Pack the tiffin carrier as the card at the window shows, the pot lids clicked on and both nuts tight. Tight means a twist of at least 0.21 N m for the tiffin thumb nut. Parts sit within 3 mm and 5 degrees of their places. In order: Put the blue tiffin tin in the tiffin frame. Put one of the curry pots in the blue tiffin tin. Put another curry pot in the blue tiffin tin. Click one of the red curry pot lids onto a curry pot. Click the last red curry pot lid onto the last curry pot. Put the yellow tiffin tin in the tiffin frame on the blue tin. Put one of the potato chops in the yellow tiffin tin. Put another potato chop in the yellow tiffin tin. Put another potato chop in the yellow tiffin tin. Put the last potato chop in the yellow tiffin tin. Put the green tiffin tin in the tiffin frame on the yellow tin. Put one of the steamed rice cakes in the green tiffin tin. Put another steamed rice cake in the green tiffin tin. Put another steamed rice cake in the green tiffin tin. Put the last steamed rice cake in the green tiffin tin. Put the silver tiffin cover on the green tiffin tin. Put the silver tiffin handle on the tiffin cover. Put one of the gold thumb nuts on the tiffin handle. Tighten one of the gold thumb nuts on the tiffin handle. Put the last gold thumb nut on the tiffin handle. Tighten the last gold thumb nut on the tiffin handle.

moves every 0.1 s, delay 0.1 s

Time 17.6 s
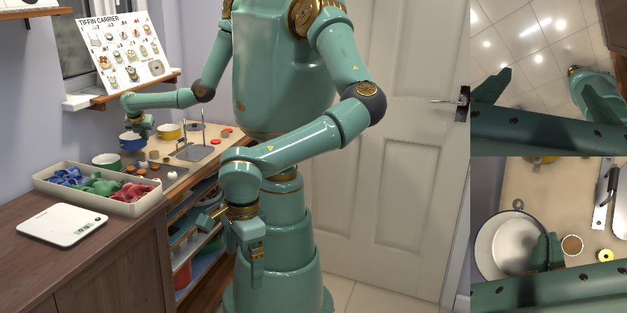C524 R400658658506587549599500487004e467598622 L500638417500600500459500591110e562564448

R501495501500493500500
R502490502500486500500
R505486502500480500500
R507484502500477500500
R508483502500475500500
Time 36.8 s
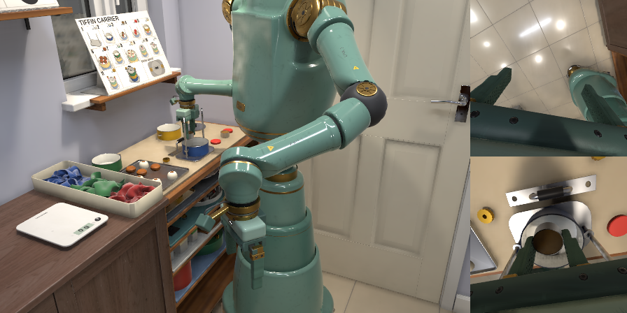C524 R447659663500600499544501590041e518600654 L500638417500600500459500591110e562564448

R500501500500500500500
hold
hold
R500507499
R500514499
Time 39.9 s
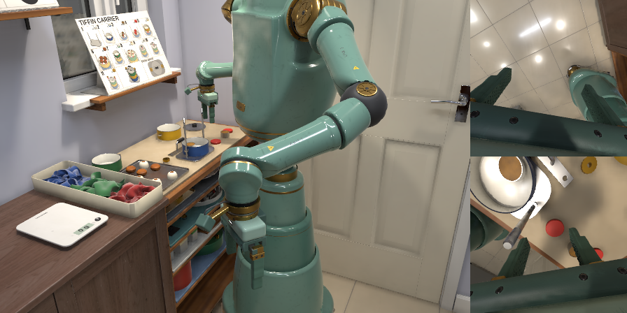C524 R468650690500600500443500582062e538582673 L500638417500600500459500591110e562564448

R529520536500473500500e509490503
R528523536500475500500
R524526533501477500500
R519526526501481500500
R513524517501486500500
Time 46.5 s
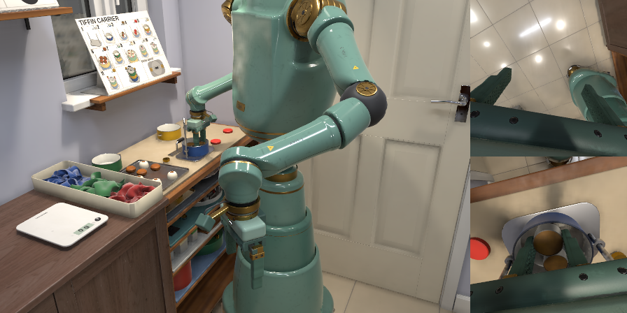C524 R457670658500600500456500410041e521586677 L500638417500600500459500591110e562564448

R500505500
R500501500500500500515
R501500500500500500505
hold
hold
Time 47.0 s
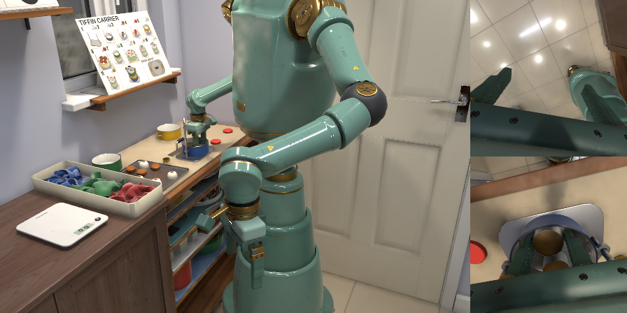C524 R457672658500600500456500410046e521587676 L500638417500600500459500591110e562564448

R500500500
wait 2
R500491501
R501481501
R502472500500501500500
R506469500500504500500e510489507
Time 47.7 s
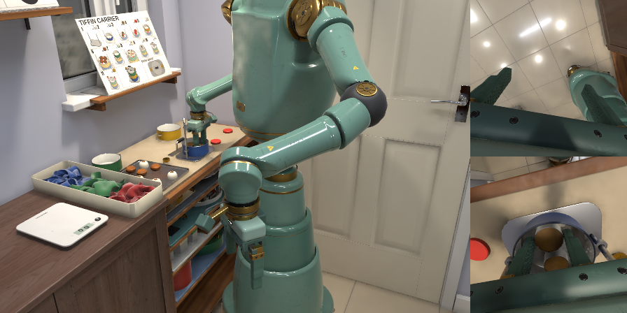C524 R457667658500600500455500410046e522584679 L500638417500600500459500591110e562564448

R516476505500512500500e521489501
R528487514500521499522e532488496
R539496528500527499500e540484492
R545502541500530500500e543480490
R542504550500533500500e536481490
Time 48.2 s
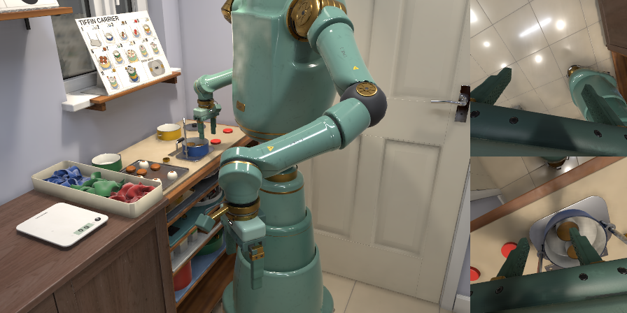C524 R470659667500600500429500429068e539576677 L500638417500600500459500591110e562564448

R534504555500535500500e524489490
R522504560500536500500e511503487
R513505562500536500500e497510493
R509506561501536500500e488509502
R508506560501536499500e483506509
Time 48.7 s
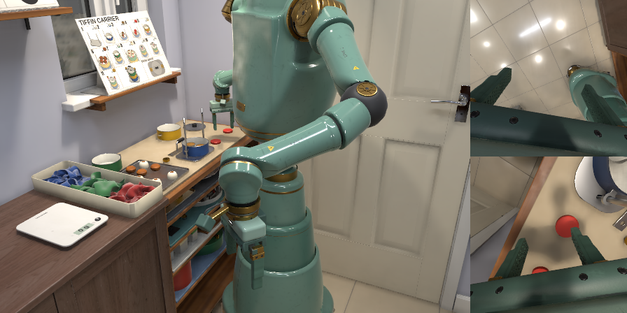C524 R482661694500600499402500479068e545575674 L500638417500600500459500591110e562564448

R506507557501535499500e479506512
R504509552501532500500e475507512
R503514543501526500500e474508510
R503517532501519500500e475509508
R502516519501511500500
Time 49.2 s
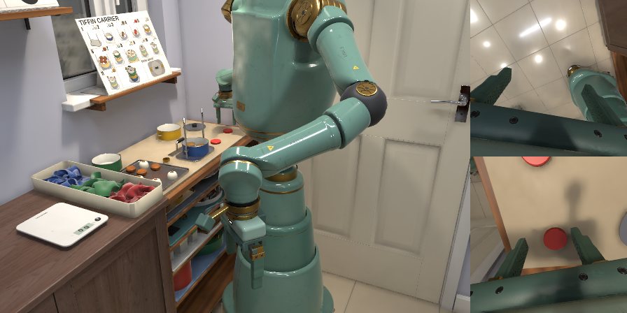C524 R485667723500600499408500540068e531580679 L500638417500600500459500591110e562564448

R500512508
R499507501
R499503500
hold
hold
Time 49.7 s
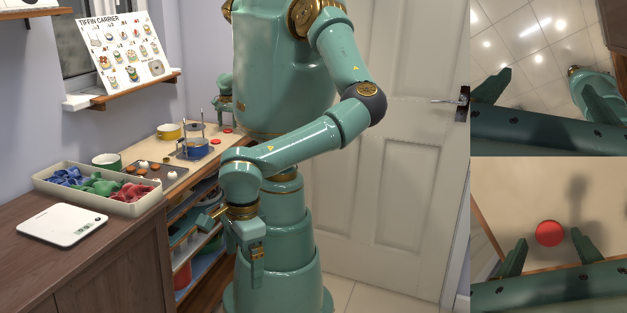C524 R485671727500600500411500546068e528581680 L500638417500600500459500591110e562564448

hold
hold
hold
R499499500
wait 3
R500507501
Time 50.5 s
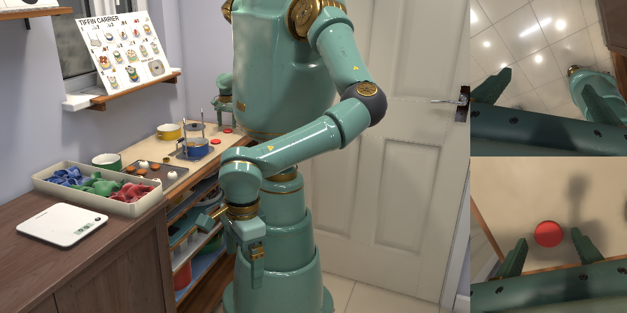C524 R485671727500600500411500546068e528581680 L500638417500600500459500591110e562564448

R500513501
R500515500
R500512499
R501507499
R501502500
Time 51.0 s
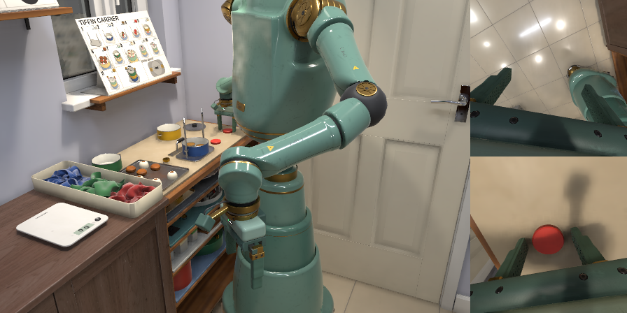C524 R484677727500600500411500546068e524583679 L500638417500600500459500591110e562564448

hold
R500499500500501500475
hold
R500500500
hold
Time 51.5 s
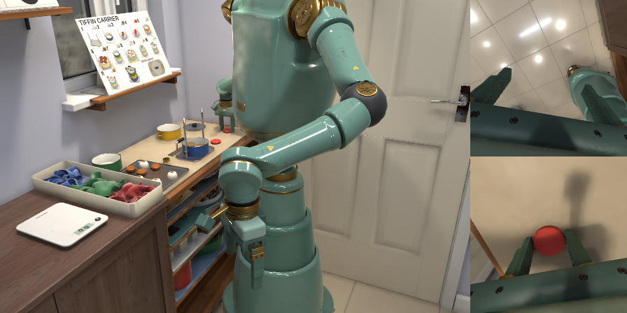C524 R485677727500600500411500546048e524584679 L500638417500600500459500591110e562564448

R500499500
R500494501
R500487501
R499480500
R499476500
R500480500
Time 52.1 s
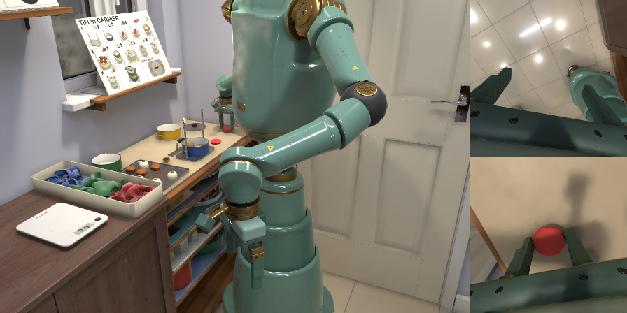C524 R484672727500600500411500546048e527582680 L500638417500600500459500591110e562564448

R501488500
R501495500
hold
hold
hold
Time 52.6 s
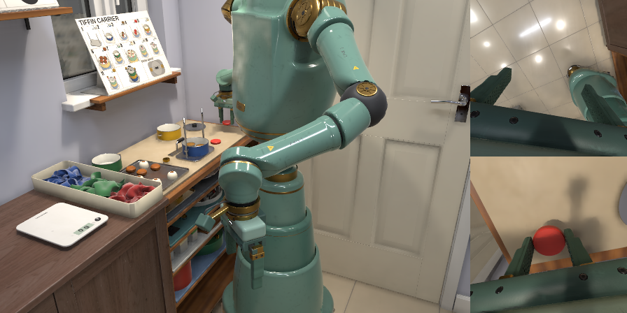C524 R485666727500600500411500546048e530579681 L500638417500600500459500591110e562564448

R495499495500495500500
R488498488500490500500
R477495477500484500500e500503497
R467492467500478500500e498504497
R459492458500472500500e494504499
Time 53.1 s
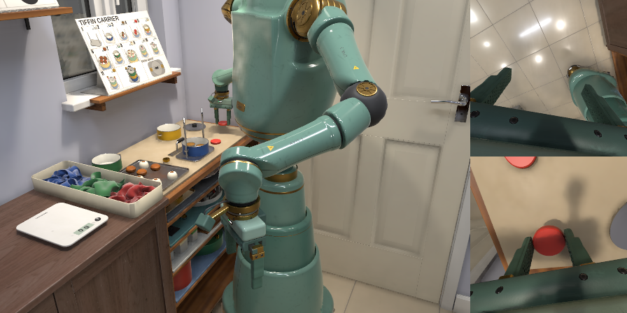C524 R478665720500600500405500530048e531579680 L500638417500600500459500591110e562564448

R456493454499469500500e488504503
R454493454499468500500e482504505
R453492457499468500500e477504507
R454489457499467500500e474504508
R457487455499466500500e473503508
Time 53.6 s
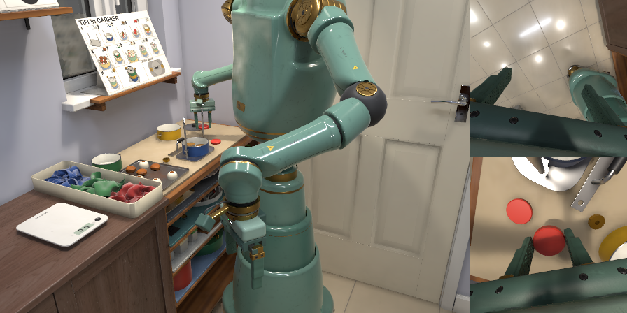C524 R456661696500600500403500475048e524581681 L500638417500600500459500591110e562564448

R467488454500466500500e477501506
R477491454500466500500e481501504
R486495454499466500500e486501502
R494498456499467500500e490502500
R505505465499474500500e499503497
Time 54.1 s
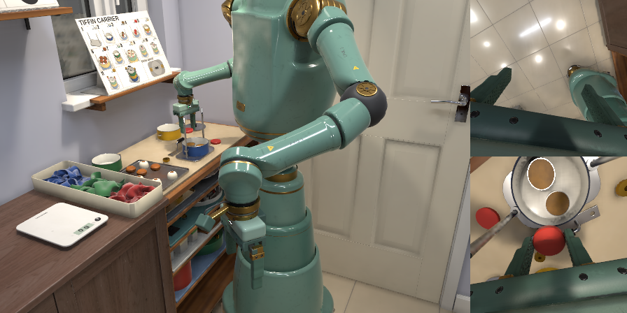C524 R443657672500600501436501423048e512582683 L500638417500600500459500591110e562564448

R512511475499482500500
R511513486499490500500
R506512494
R502508499
hold
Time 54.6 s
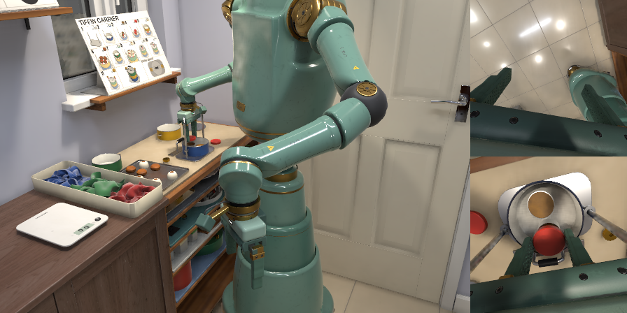C524 R447662662500600500456500410048e513584682 L500638417500600500459500591110e562564448

hold
hold
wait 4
R500506501
R499512501
R499514500
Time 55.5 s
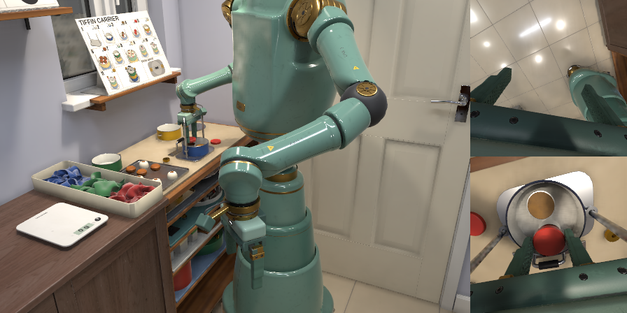C524 R447664663500600500456500410048e513584681 L500638417500600500459500591110e562564448

R500512500
R500510500
R500508500
hold
hold
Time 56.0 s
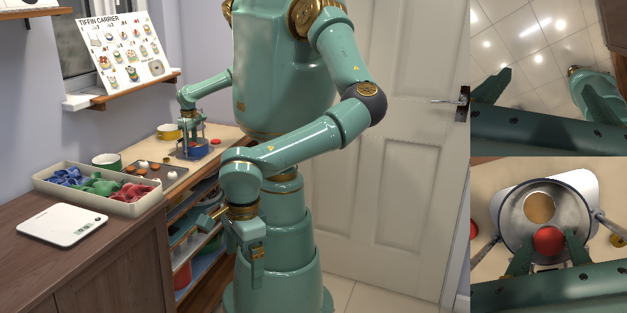C524 R447669663500600500456500410048e512586679 L501638417500600500459500591110e562564448

R500503501500500500500
R500502501
R501498500e502501498
R501493500e503499500
R501486500e503496504
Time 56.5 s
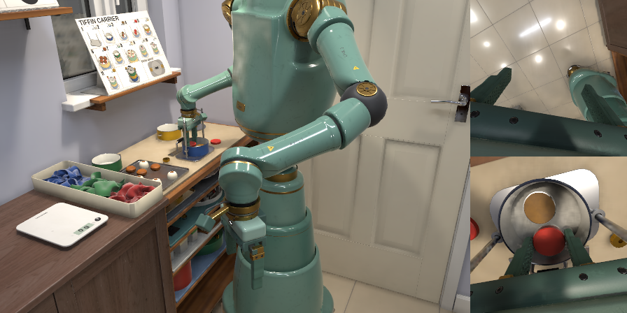C524 R447668663500600500456500410048e513586679 L500638417500600500459500591110e562564448

R501482500e503494506
R500485499
R499491499
R499496500
R500498501
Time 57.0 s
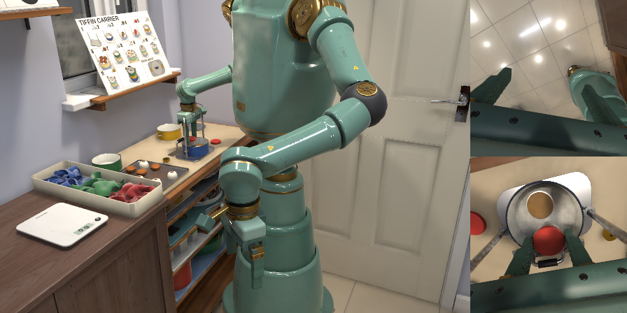C524 R447662662500600500456500410048e513584681 L500638417500600500459500591110e562564448

hold
hold
hold
R499502500
R499505501
R499511501
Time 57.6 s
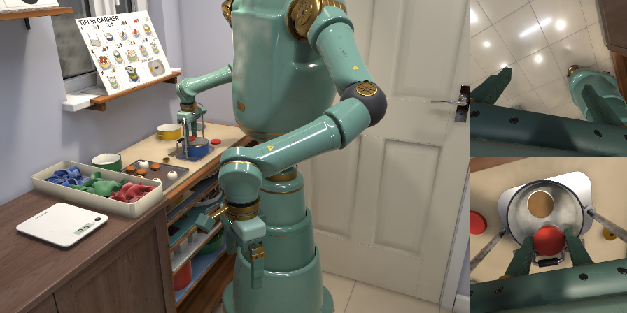C524 R447662662500600500456500410048e513585681 L500638417500600500459500591110e562564448

R500515501
R500513500
R500509499
hold
R501501500500500500514
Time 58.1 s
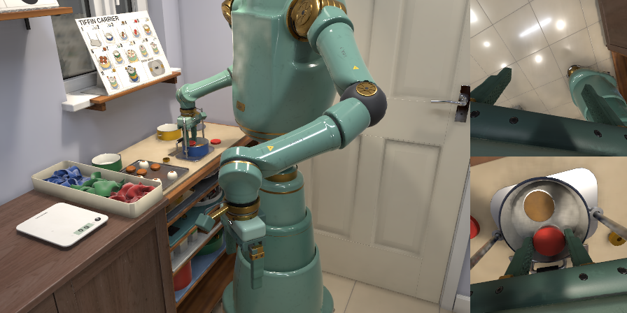C524 R446668663500600500456500410048e512587679 L500638417500600500459500591110e562564448

R501500500500500500504
R500500500
hold
hold
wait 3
R501492501
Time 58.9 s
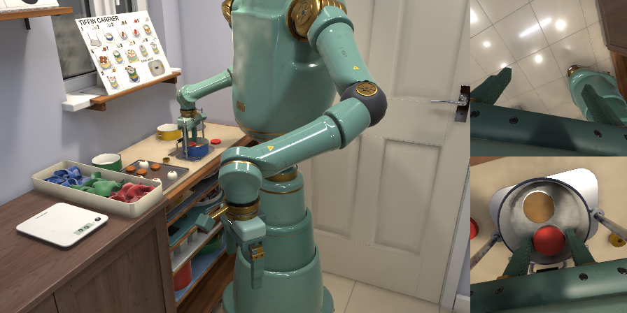C524 R446668663500600500456500410052e512587679 L500638417500600500459500591110e562564448

R500483502
R499476505498500497500e498491510
R498474509496501493500e490489514
R501482523494501487500e481486517
R505493537492501484516e476485517
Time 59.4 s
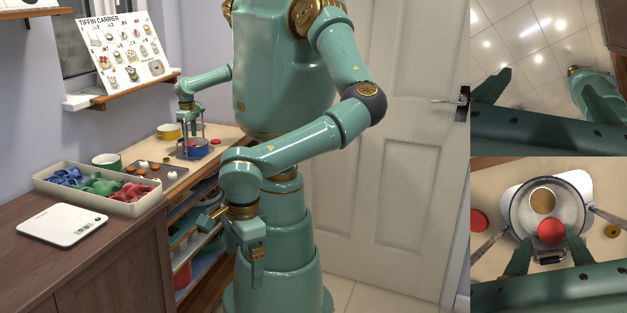C524 R446660665504600498455500411052e511583683 L500638417500600500459500591110e562564448

R515504547492501486500e486488512
R527511549494501490500e499492507
R539515542496500493500e512495503
R545516534497500495500e518498500
R541518520498500496500
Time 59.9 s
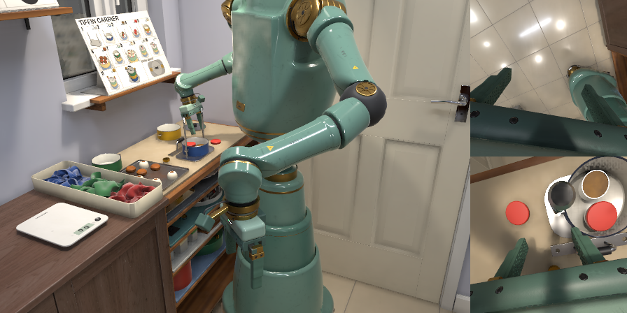C524 R458663688526595486454500411068e509577688 L500638417500600500459500591110e562564448

R533519509499500496500
R521517501
R510513498
R503507499
hold
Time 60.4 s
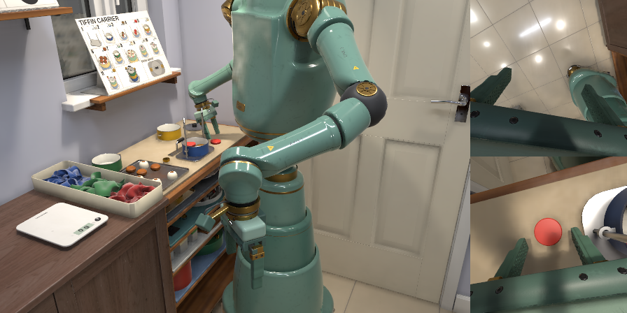C524 R470671692530594484454500411068e512580686 L500638417500600500459500591110e562564448

hold
R502506500
R504512499
R504513498
R503510498
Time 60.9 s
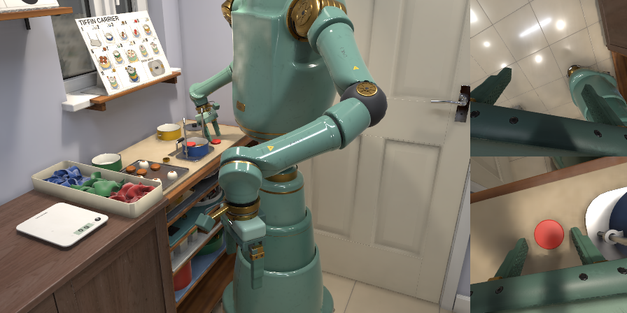C524 R471674692531594485454500411068e512581685 L500638417500600500459500591110e562564448

R502506499
hold
hold
R499500500500500500475
hold
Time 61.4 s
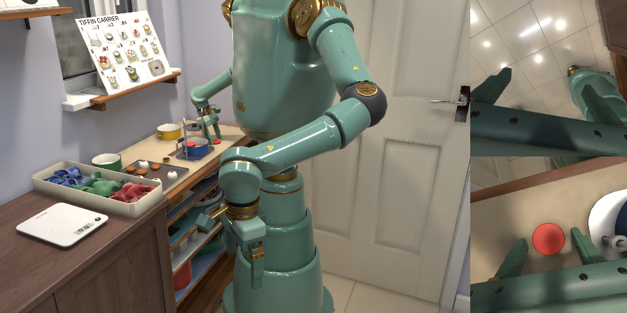C524 R472677691530594485454500411068e512582684 L500638417500600500459500591110e562564448

R500499500
hold
hold
R500494500500500500494
R500487501
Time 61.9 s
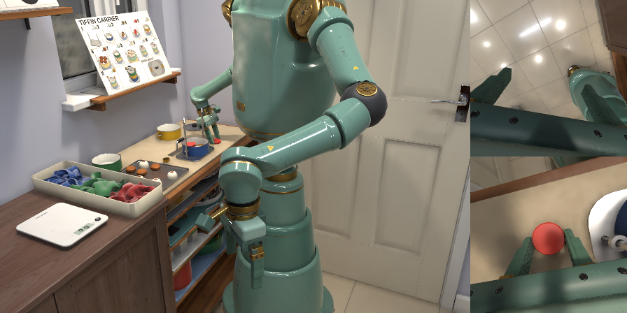C524 R472677691531594485454500411048e512582684 L500638417500600500459500591110e562564448

R500478501
R501474501
R501478501
R500486501e505494503
R499493501
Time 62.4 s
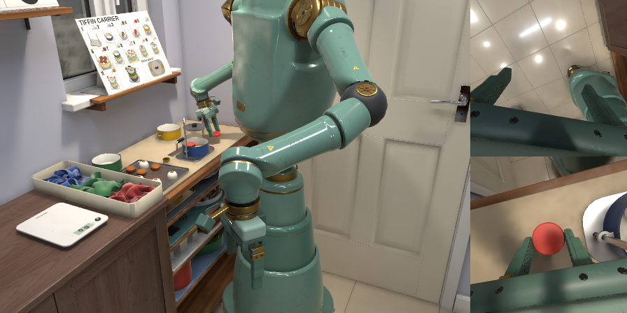C524 R472666692530594485454501411048e516576688 L500638417500600500459500591110e562564448

R500498500
hold
hold
R505495498500499500500
R511488494500497500500
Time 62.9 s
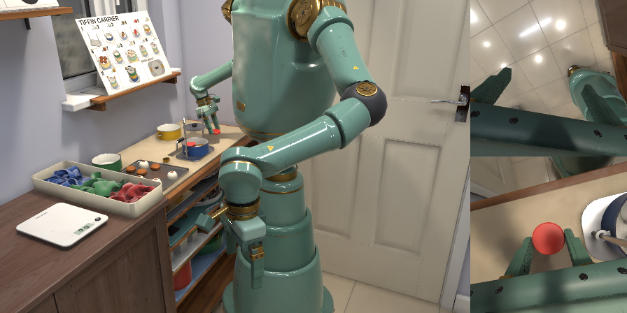C524 R472665692531594485454501411048e516576688 L500638417500600500459500591110e562564448

R518479490500496500500
R522473486499495500500
R517473480499494500500
R506477473499494500500e514493499
R492479467499496499500e502504497
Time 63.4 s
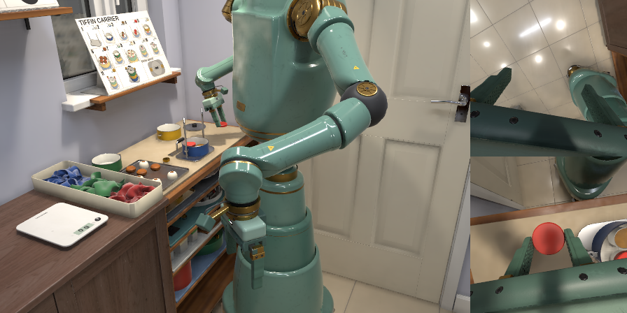C524 R480652683531594488463500407048e528567691 L501638417500600500459500591110e562564448

R481481463499498499500e488505502
R474485461e475504507
R470489461e468506507
R469496465500501500500
R469503470500503500500
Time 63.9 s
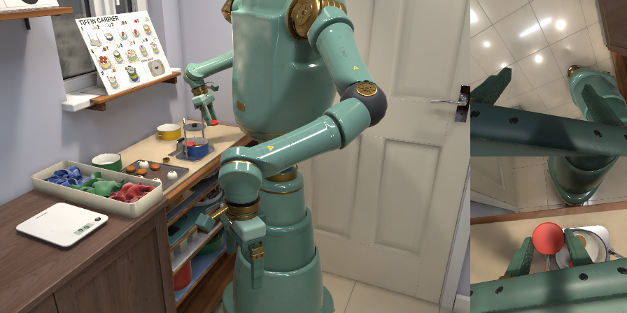C524 R470645665532594488465500406048e519569692 L500638417500600500459500591110e562564448

R472513480499505500500e469512498
R476522489499506501500
R484528497500506501500
R491530500500505501500
R495524501
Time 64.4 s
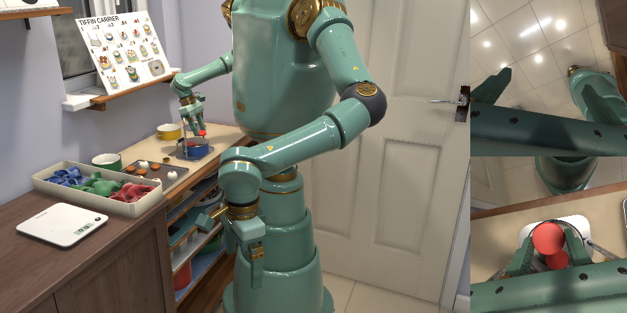C524 R458657658531594485456500410048e505579688 L500638417500600500459500591110e562564448

R498516501
R500507500
R500502500
hold
hold
R500507500
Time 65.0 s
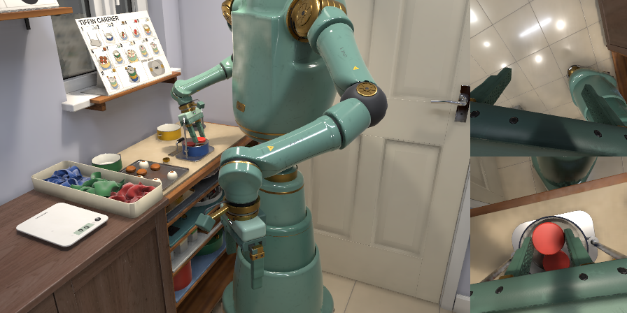C524 R457661658530594485456500410048e504581686 L500638417500600500459500591110e562564448

R501513500
R501515501
R501512501
R500510500
R500508501e500506493
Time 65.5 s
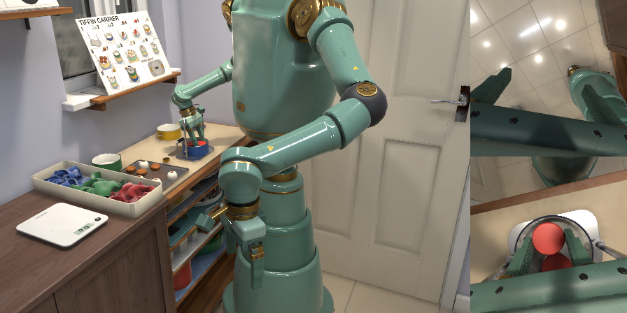C524 R457667658531594485456500410048e504584683 L500638417500600500459500591110e562564448

R500505501
hold
hold
R500501500
R500496500
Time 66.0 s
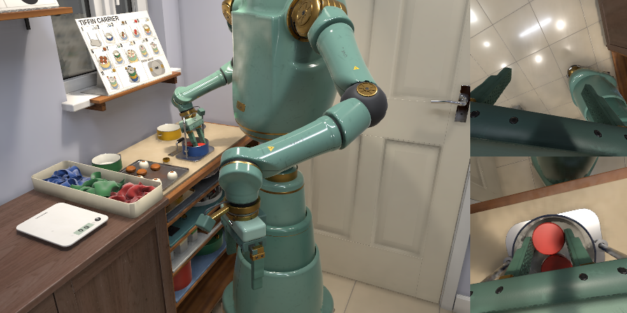C524 R457668658531594485456500410048e504585681 L500638417500600500459500591110e562564448

R500491500
R500488501
R500490501
R500494500
R500497500
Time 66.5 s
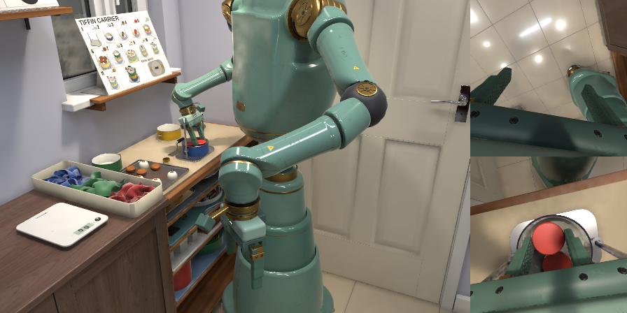C524 R457664658530594485456500410048e505583684 L500638417500600500459500591110e562564448

hold
hold
R501502499
R501504497
R501506498
R500507499
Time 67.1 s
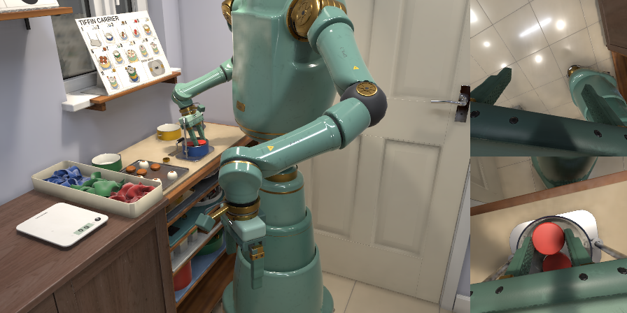C524 R457665658531594485456500410048e505583684 L500638417500600500459500591110e562564448

R500507500
R500505500
R500503500
R500501500500500500514
R500500500500500500505
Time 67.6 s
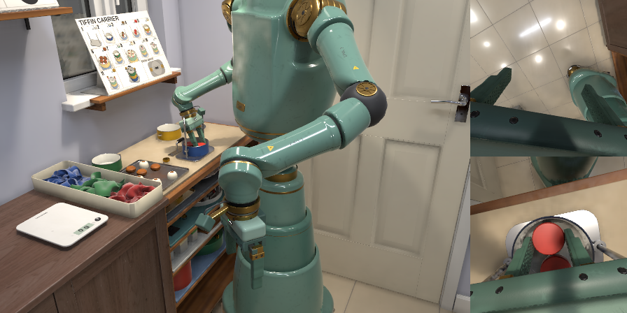C524 R457668657530594485456500410048e504585682 L500638417500600500459500591110e562564448

hold
hold
hold
hold
R499493501
R495487503
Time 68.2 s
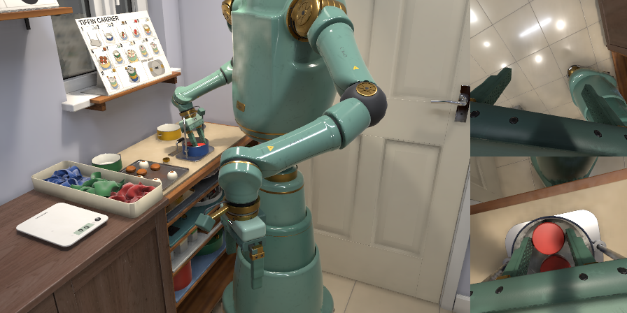C524 R457668657530594485456500410053e504585682 L500638417500600500459500591110e562564448

R486483507501504501500
R478484513502509503500e493495505
R471487523504516506500e496497503
R468491534507523508477e499497503
R473493541509528509500e504497503
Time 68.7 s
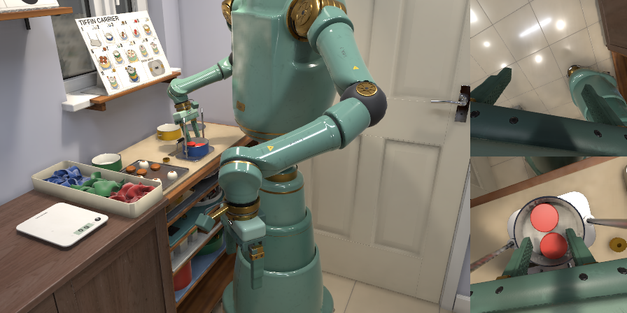C524 R447660664522596484441500419053e502581685 L500638417500600500459500591110e562564448

R479495544510530509500e509498502
R483496545512531508500e508499500
R484497545513531507500
R486498547514531506500
R487498548514530504500
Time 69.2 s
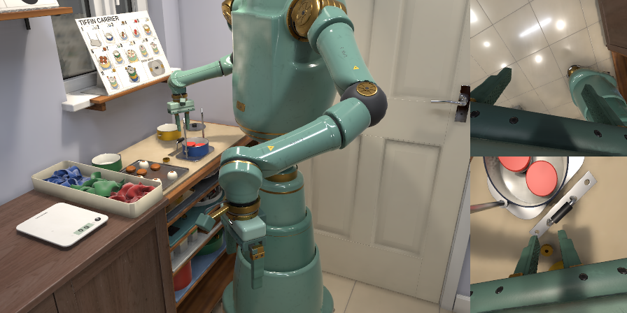C524 R436658685503600495410501456030e504581686 L500638417500600500459500591110e562564448

R488499547514529503500
R488502543513528502500
R492507535511523500500e481506494
R496510527509517499500
R499511516505509500500
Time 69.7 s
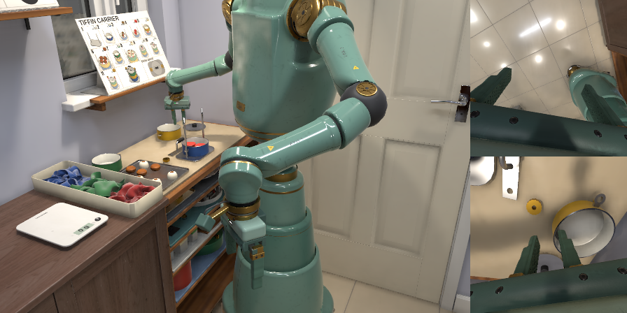C524 R430659707501599516400501505030e497581685 L500638417500600500459500591110e562564448

R500510508
R501507503501500500500
hold
R500500500
hold
